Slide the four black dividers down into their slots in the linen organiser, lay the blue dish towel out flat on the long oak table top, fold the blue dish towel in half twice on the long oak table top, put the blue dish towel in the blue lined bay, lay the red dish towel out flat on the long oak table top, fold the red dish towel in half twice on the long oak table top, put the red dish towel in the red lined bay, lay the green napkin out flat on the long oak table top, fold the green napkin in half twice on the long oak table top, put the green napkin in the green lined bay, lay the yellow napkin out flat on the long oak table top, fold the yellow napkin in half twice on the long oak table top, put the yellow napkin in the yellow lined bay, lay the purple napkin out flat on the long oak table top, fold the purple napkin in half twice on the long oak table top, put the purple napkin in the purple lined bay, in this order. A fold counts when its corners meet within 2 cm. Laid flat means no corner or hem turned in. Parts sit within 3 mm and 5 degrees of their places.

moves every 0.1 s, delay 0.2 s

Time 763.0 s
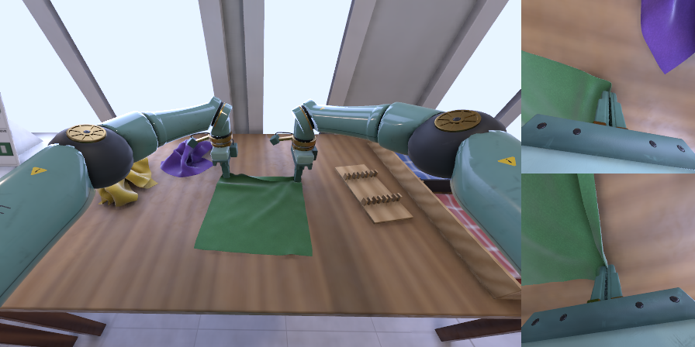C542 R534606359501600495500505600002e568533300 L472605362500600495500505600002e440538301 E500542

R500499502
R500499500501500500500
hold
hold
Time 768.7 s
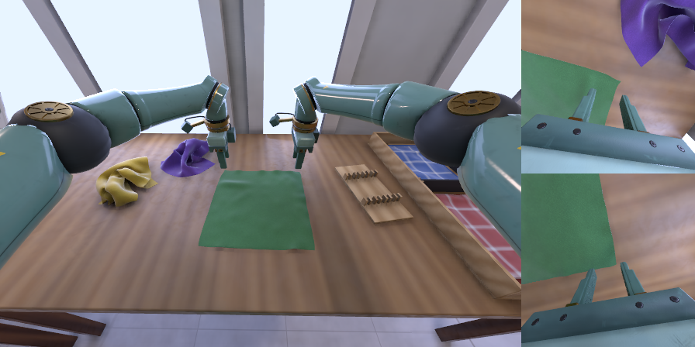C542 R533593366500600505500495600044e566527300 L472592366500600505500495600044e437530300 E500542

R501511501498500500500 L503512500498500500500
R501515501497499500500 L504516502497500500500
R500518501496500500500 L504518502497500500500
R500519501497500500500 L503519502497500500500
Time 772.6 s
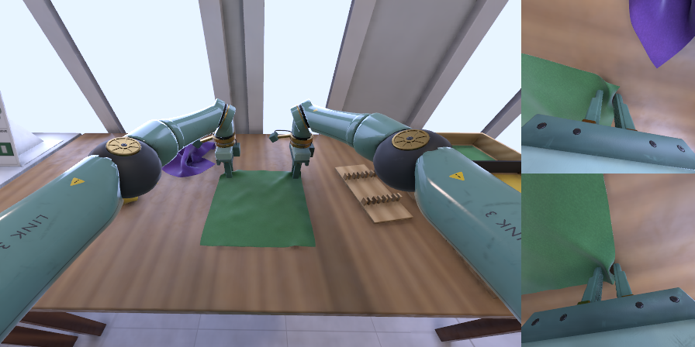C542 R533608367500600497500503600018e558540301 L474607367500600498500502600018e451543301 E500542

hold
R500502500500500500497 L500502499500500500497
hold
R500503500500500500497 L500502499500500500497
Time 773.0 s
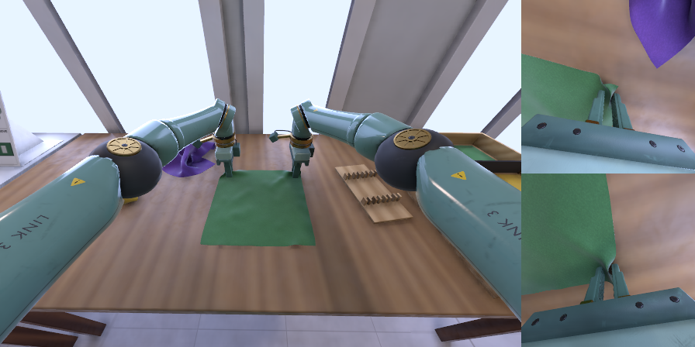C542 R533608367500600498500502600012e558540301 L474607367500600498500502600012e451543301 E500542

hold
R500503500500500500497 L500502499499500500497
hold
hold
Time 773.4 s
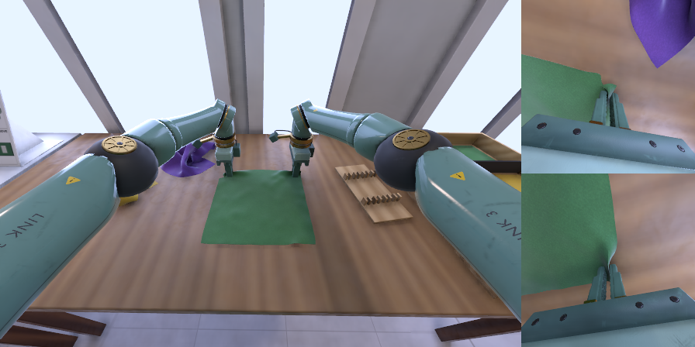C542 R533608367500600498500502600002e558540301 L474607367500600499500501600002e449543301 E500542

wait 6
R500499499 L500498499
R500494497501500500500 L500493496501500500500
R501484493503500500500 L498485492503500500500
R501475489504500500500 L497477488504500499500
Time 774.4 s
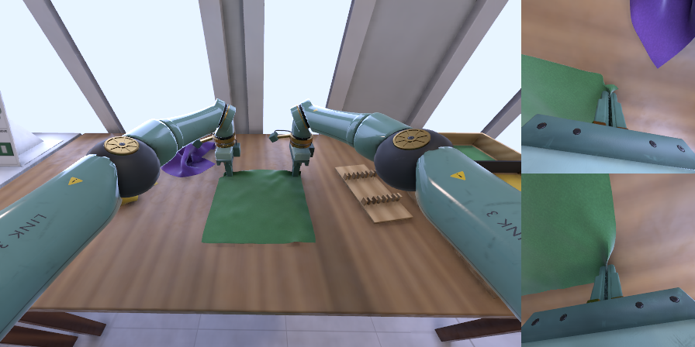C542 R533608367500600498500502600002e558540301 L474607367500600498500502600002e450543301 E500542

R501474486504500500500 L497475484504500499500
R502477484505500500500 L498476483505500500500
R501478482506500500500e528471490 L498478482506500500500
R500479480507500501500e525473489 L498479480507500500500
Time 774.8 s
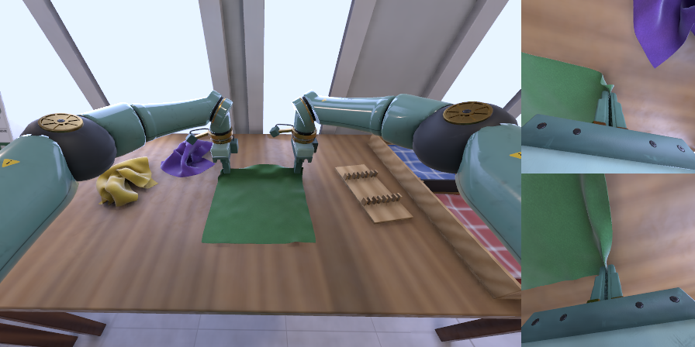C542 R533599363501600503500497600002e570529300 L473599363500600504500496600002e434533301 E500542

R499481478507500500500 L498481478507500499500
R499482477508500500500 L499482476507500499500
R500486476507500500500 L498486475507500500500
R500488475507500500500 L498488475507500500500
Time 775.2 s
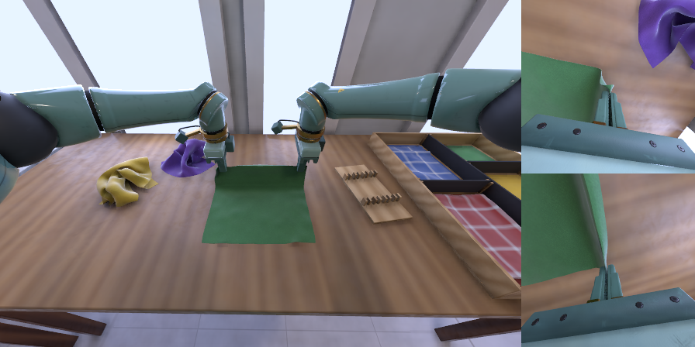C542 R533591355501599514500486599002e581518295 L472591355500599515500485599002e421525297 E500542

R500491473507500500500 L497491473507500500500
R499495473507500500500 L497494472508500500500
R500501473507500500500 L497499473507500500500
R501506474507500500500 L497503474506500500500
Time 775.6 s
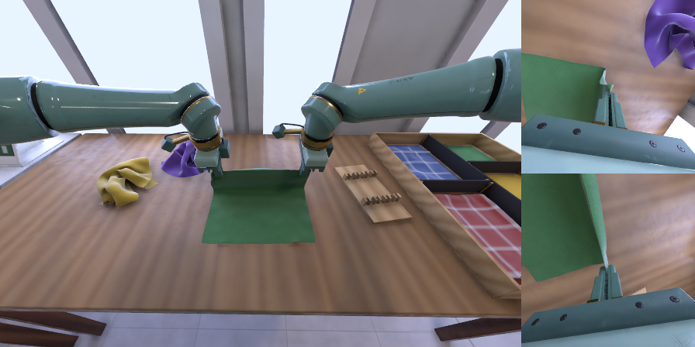C542 R533586344500597526500474597002e590511290 L472586343501597526500474597002e410520292 E500542

R501510475506500500500 L498508475506499501500
R500513476506500500500 L498513475506499501500
R501515476505500499500 L498517475505500501500
R502516477505500499500 L498519476505500500500
